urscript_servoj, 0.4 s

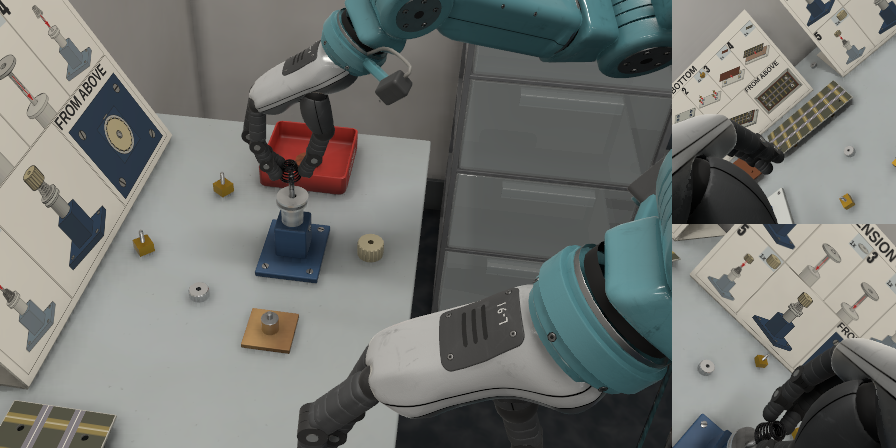R joints 24 29 -21 107 16 -80 31, 510 -258 127, 0 0 -100, 100 -9 0, 15, tips 15 32 124, 24 61 126, 6 62 125. L joints 16 0 -23 139 -11 -115 16, 387 135 228, 0 0 -100, -100 0 0, 96, tips 15 12 123, 21 -106 124, 4 -106 125. Torso joints 367. Base. Camera 427 378 614, 4 -75 -66, -100 -7 1
servoj([0.4130, 0.5038, -0.3734, 1.8632, 0.2798, -1.3981, 0.5477]) # right
rq_move(216) # right
set_thumb([0.015, 0.032, 0.124]) # right
set_index([0.024, 0.061, 0.126]) # right
set_middle([0.006, 0.062, 0.125]) # right
servoj([0.2852, -0.0071, -0.3938, 2.4274, -0.1896, -2.0092, 0.2750]) # left
rq_move(0) # left
set_thumb([0.015, 0.012, 0.123]) # left
set_index([0.021, -0.106, 0.124]) # left
set_middle([0.004, -0.106, 0.125]) # left
set_torso([0.367])
set_base([0.000, 0.000, 0.0000])

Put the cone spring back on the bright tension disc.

servoj([0.3816, 0.4911, -0.3854, 1.8094, 0.2522, -1.3205, 0.5472]) # right
rq_move(255) # right
set_thumb([0.015, 0.035, 0.123]) # right
set_index([0.024, 0.060, 0.125]) # right
set_middle([0.006, 0.061, 0.125]) # right
set_base([0.000, 0.000, 0.0003])
